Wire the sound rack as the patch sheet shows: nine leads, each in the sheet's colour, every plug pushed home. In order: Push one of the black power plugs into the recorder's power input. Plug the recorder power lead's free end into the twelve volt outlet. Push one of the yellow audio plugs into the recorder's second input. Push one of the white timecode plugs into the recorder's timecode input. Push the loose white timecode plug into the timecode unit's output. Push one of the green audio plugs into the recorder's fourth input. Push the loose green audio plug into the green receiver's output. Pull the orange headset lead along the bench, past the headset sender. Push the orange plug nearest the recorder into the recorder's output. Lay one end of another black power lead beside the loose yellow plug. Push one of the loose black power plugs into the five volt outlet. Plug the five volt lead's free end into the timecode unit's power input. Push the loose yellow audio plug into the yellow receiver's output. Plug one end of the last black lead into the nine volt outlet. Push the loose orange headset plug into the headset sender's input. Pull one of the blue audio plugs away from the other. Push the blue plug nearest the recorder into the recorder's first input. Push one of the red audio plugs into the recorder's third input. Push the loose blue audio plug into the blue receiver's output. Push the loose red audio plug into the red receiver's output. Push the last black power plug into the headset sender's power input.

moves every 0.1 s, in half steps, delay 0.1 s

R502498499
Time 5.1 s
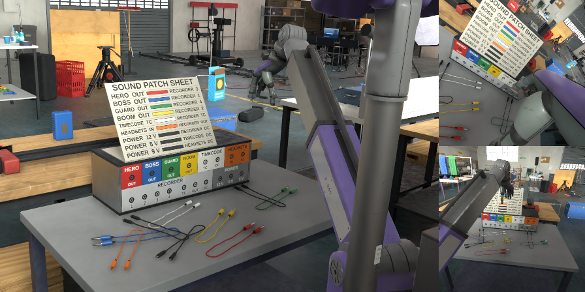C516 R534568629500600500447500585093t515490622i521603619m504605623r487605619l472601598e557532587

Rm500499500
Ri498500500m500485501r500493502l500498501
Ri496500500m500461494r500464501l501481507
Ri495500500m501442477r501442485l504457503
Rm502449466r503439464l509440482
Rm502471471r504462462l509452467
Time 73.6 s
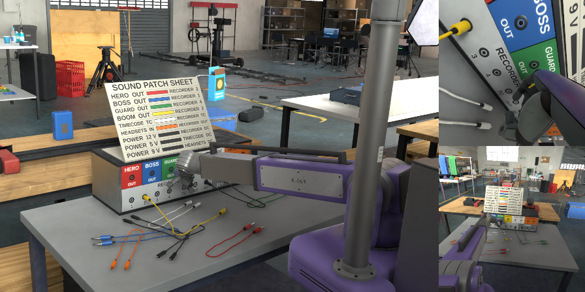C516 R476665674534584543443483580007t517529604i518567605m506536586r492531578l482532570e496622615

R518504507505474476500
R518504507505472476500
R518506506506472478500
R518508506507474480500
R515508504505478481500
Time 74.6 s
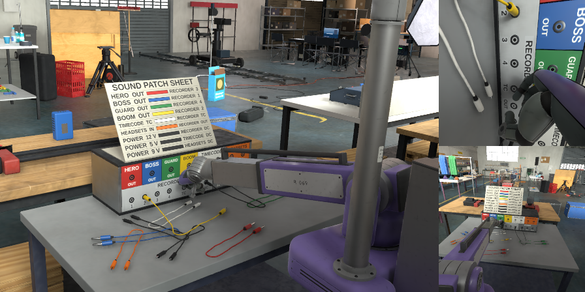C516 R482668678539568562416499554007t517529604i518567605m506536586r492531578l482532570e504626616

R512518503
R518538507
R516552506
R507550501
R502540499
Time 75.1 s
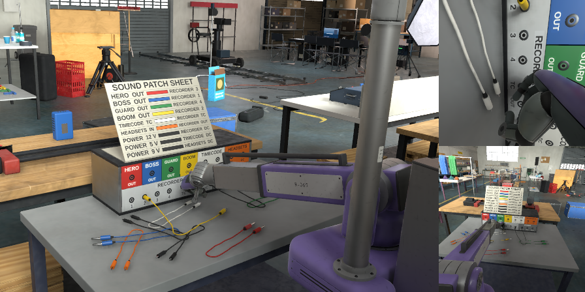C516 R484676679539568562416499554007t517529604i518567605m506536586r492531578l482532570e506634617

R502530499
R502514499
hold
hold
R502498499
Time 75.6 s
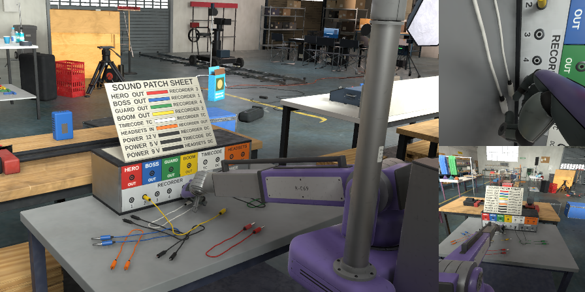C516 R484682679539568562416499554007t517529604i518567605m506536586r492531578l482532570e505637617

hold
R502500499
R502504499
R504506498
R504508498
R504508500
R503508501
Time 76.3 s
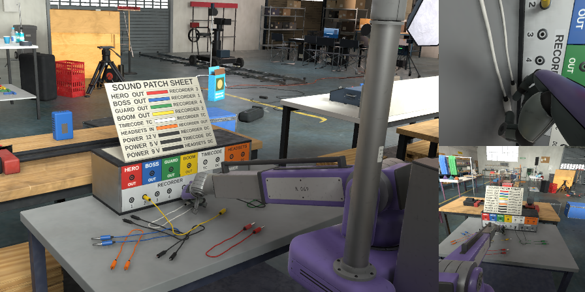C516 R484684679539568562416499554007t517529604i518567605m506536586r492531578l482532570e506639617

R502508499
R502508499
R502506499
hold
R502498499
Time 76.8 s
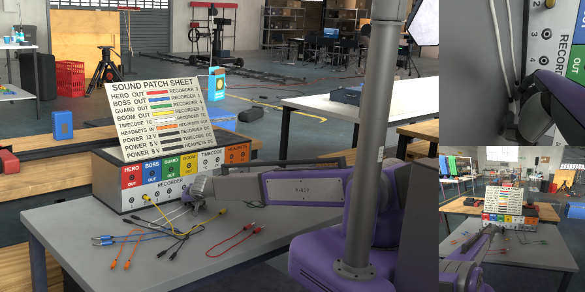C516 R484686679539568562416499554007t517529604i518566605m506536586r492531578l482532570e506641617

Ri500500501
hold
hold
hold
hold
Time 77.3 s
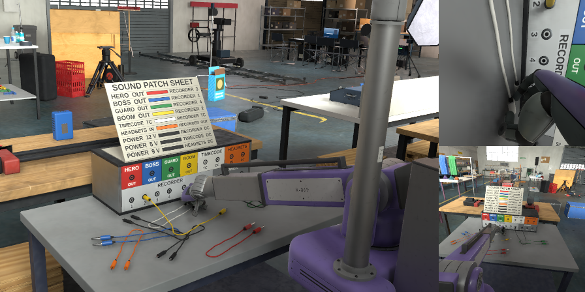C516 R484685679539568562416499554007t517529604i518566605m506536586r492531578l482532570e506641617

Rt500501500i500498500
Rt500505500i501495499
Ri501495499
Ri501495499
Ri500495499
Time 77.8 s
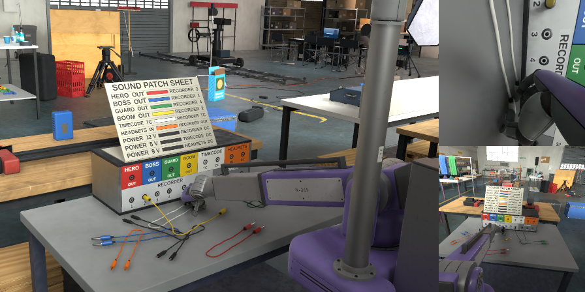C516 R484686679539568562416499554000t517534604i519562605m506536586r492531578l482532570e506641617

Rt500501500i500495499
Rt500502500i500495499
Rt500500499i500499499
Rt501502498i501497498m500499497r500499497l501500498
R503500501t501503497m501498496r500499496l502499496
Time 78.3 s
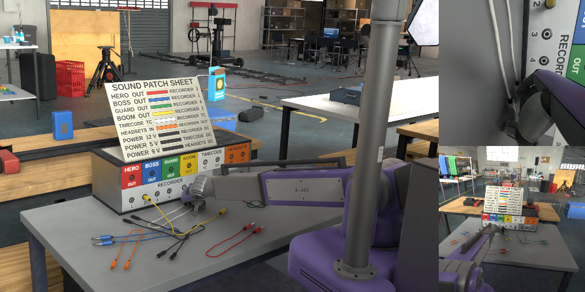C516 R484686679539568562416499554000t517534604i519558604m506536586r492531577l482532570e506641617

Rt501504498i501496498m501498496r500499496
R502500499m500498496r500499496l501499496
Rm500498496r500499496l501499496
Ri500495498m500499496r500499496l501499496
Rm500499496r500499496l501500497
